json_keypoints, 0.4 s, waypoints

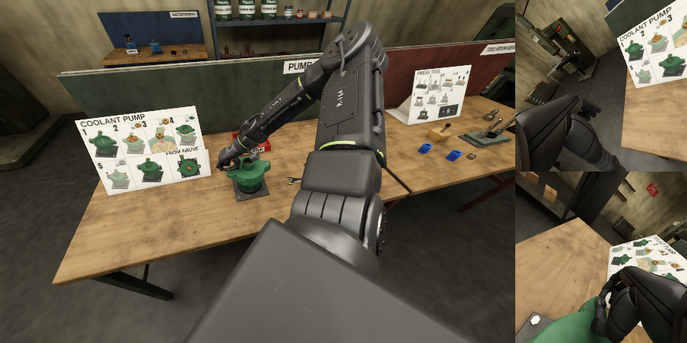R 438 -370 118, 5 4 -100, 79 61 7, 5, tips 12 25 90, 16 51 92, 6 36 58, -8 34 52, -18 33 47. L 558 103 305, 0 0 -100, -100 0 0, 81, tips 13 10 103, 18 -89 104, 3 -90 105, -11 -90 102, -24 -88 86. Base. Head -56 48. Camera 97 -66 599, 38 -56 -74, -83 -56 0
{"right": {"points": [431.6, -374.5, 237.6, 427.8, -377.6, 117.0, 447.9, -362.0, 118.7], "thumb": [11.7, 25.4, 90.1], "index": [15.6, 50.8, 92.0], "middle": [5.6, 36.2, 57.7], "ring": [-8.3, 33.7, 52.3], "little": [-17.9, 33.3, 47.0]}, "left": {"points": [558.6, 102.4, 425.5, 508.1, 102.6, 305.6, 608.7, 102.6, 305.4], "thumb": [12.6, 10.3, 103.3], "index": [17.7, -89.1, 104.2], "middle": [3.3, -89.6, 105.2], "ring": [-10.6, -90.1, 102.1], "little": [-23.7, -87.9, 85.7]}, "base": [0.0, 0.0, 0.000], "head": [-0.970, 0.830]}

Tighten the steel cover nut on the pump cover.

{"right": {"points": [429.7, -372.7, 236.0, 428.0, -373.1, 115.6, 447.5, -368.7, 117.0], "thumb": [17.7, 44.4, 80.1], "index": [19.6, 31.9, 79.4], "middle": [5.6, 36.2, 53.3], "ring": [-8.3, 33.6, 49.0], "little": [-17.8, 34.5, 43.9]}, "left": {"points": [559.5, 102.4, 425.0, 508.9, 102.6, 305.2, 609.5, 102.6, 304.9]}, "head": [-0.969, 0.830]}
